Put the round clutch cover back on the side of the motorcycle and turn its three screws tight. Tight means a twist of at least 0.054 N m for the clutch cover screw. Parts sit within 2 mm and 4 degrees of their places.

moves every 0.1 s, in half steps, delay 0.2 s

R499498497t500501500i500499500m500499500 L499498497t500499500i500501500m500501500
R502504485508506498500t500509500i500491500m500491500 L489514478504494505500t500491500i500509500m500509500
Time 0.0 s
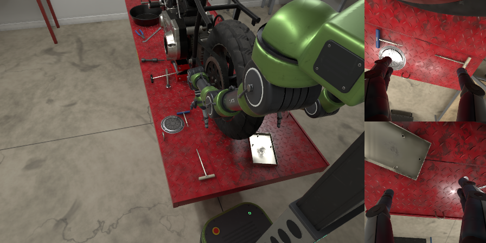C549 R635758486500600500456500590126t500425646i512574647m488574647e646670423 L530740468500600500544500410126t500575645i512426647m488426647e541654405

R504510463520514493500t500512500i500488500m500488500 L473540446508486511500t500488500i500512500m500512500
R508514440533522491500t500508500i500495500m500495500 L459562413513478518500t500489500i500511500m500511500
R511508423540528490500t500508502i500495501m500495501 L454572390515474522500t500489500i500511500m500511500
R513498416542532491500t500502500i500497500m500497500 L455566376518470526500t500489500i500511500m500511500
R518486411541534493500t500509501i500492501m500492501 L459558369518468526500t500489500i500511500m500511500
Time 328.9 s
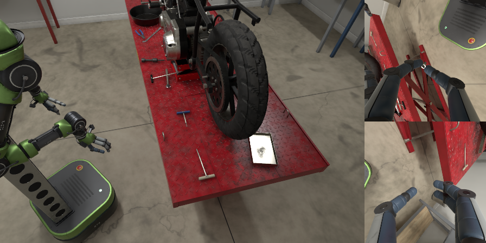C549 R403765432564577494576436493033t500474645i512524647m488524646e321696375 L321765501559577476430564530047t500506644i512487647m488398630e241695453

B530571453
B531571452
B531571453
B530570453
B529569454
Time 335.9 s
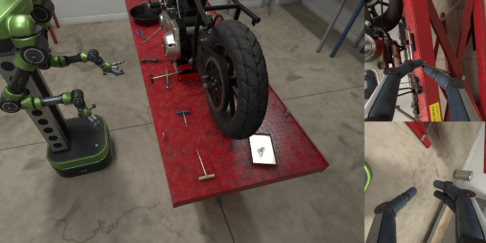C549 R366811506554576464563435457033t500474645i512524647m488524646e267744492 L397787623596528495473596510047t500506644i512487647m488398630e263760613

R622470577518480471500 L594424512466470467500
R626464582518478471500 L589424509463470468500
R624458585519478470500 L584424506462472470500
R621456586518478469500 L579422503459474470500
R620452585518480469500 L576422499459476470500
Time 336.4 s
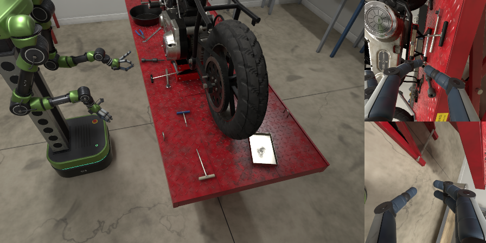C549 R386807519568570478557431456033t500474645i512524647m488524646e276750493 L413774626599509509492599487047t500506644i512487647m488398630e273763615

R616446588518480469500 L574424495457478471500
R613442589518480469500 L572424494457480471500
R609436591518480469500 L568426492456482473500
R608434595518480469500 L564426492456482473500
R605430595518482469500 L561426489453484474500
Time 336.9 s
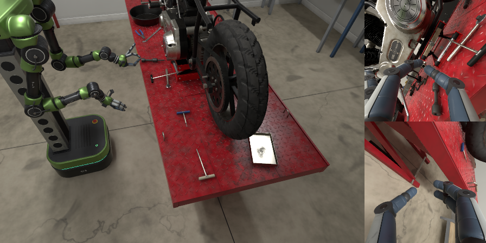C549 R408797536582556495549425455033t500474645i512524647m488524646e290758497 L428760626597495524514591461047t500506644i512487647m488398630e286765617

R604428597519482467500 L558426487452486475500
R602428596517482466500 L554426482450488474500
R599426594517482466500 L550424480449490476500
R596426595517484466500 L549426477449492476500
R593422596517484466500 L550426475448494478500
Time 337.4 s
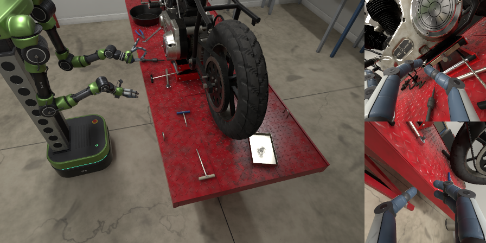C549 R431783557593535512537421451033t500474645i512524647m488524646e309764504 L441744624592488538535568436047t500506644i512487647m488398630e301765617

R588420600518484464500 L550428473450496479500
R583416601518484464500 L547428469450498479500
R580412600518486464500 L544430467449500481500
R577410596518486464500 L541428463447502480500
R575408595519486462500 L540428461446504481500
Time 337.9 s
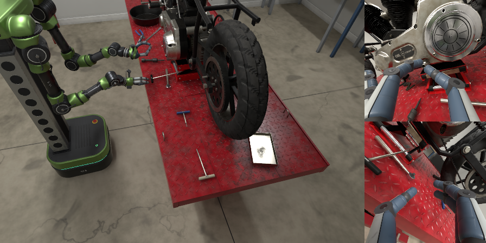C549 R447769574596514523525420446033t500474645i512524647m488524646e322765510 L449732620589489545545541421047t500506644i512487647m488398630e311763615

R573406596519488462500 L539428460446504481500
R570402596521488462500 L538428457448506482500
R565394596521490462500 L537428454448508482500
R560390593522490460500 L535428451448510482500
R551392588520492461500 L532432451450512483500
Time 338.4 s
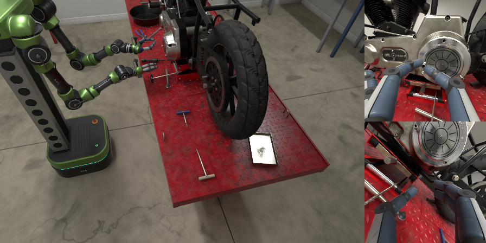C549 R461751593594488531510423437033t500474645i512524647m488524646e337764519 L457719612589494546546506411047t500506644i512487647m488398630e322760613

R533418564514494471500 L521450462463510488500
R518450538 L510470478
hold
R500490504
hold
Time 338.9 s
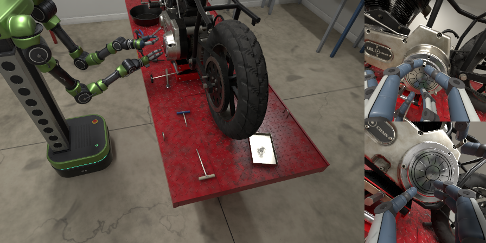C549 R469734606588466532498429429033t500474645i512524647m488524646e350760529 L463709605591498542540479411047t500506644i512487647m488398630e331757610

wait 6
R496496500 L496496500
hold
hold
R496498500 L497498498
hold
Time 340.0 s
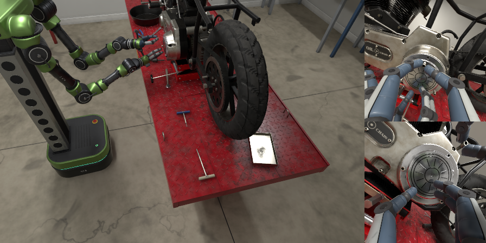C549 R469734606588466532498429429033t500474645i512524647m488524646e350760529 L462709605591498541540479411047t500506644i512487647m488398630e331757610

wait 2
L510498503499500497500
L522496506500502496500
L533496507501502494500
L536494509502502492500
L531496506501502494500
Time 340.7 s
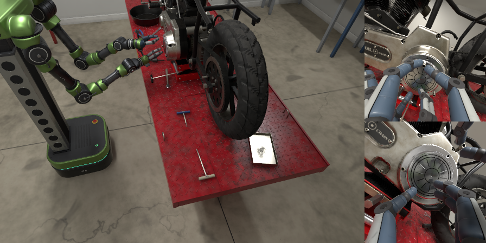C549 R469734606588466532498429429033t500474645i512524647m488524646e349760529 L464709605591497541539478411047t500506644i512487647m488398630e331756610

L522496506
L514496503
L510498503
L508498502
hold
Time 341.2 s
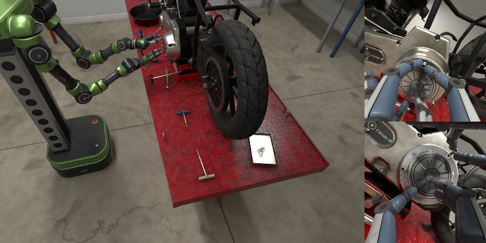C549 R469734606588466532498429429033t500474645i512524647m488524646e349760529 L470708606591494540538477410047t500506644i512487647m488398630e335754611

L500498500
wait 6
L500500500
L503500499
L504500500
hold
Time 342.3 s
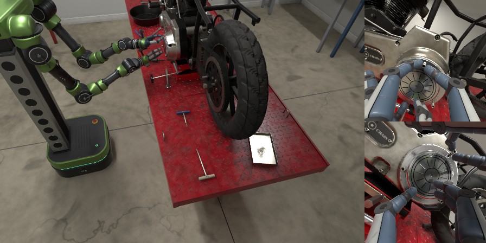C549 R469734606588466532498429429033t500474645i512524647m488524646e349760529 L471708607591494540538477410047t500506644i512487647m488398630e336754611

L502498501
L502498501
hold
hold
hold
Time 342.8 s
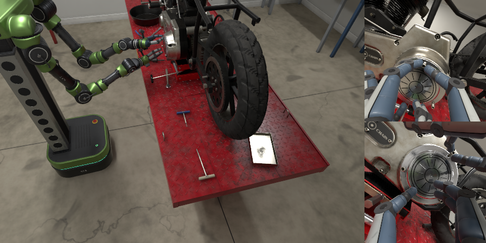C549 R469734606588466532498429429033t500474645i512524647m488524646e349760529 L472708607591494540538477410047t500506644i512487647m488398630e337753611

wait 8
L500498500
hold
L502498501
hold
hold
hold
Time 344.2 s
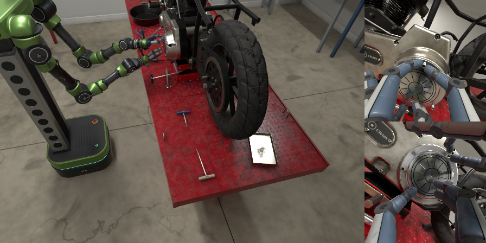C549 R469734606588466532498429429033t500474645i512524647m488524646e349760529 L472708607591494540538478410047t500506644i512487647m488398630e337753611

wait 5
L500498500
hold
hold
L500500500
L502500501
L503500499
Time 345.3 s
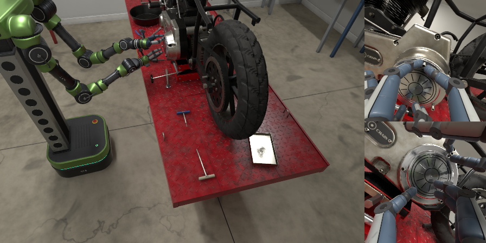C549 R469734606588466532498429429033t500474645i512524647m488524646e349760529 L473708607591494540538477410047t500506644i512487647m488398630e338753611

L503498499
L503498499
hold
hold
hold
hold
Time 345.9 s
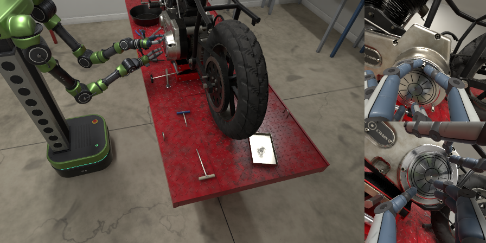C549 R469734606588466532498429429033t500474645i512524647m488524646e349760529 L473708607591494540538477410046t500505644i512486647m488398630e338753611

hold
hold
hold
L497498501
hold
L496498500
hold
L496498500
L496498500
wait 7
L496498500
hold
L493498501
hold
hold
hold
L496498500
hold
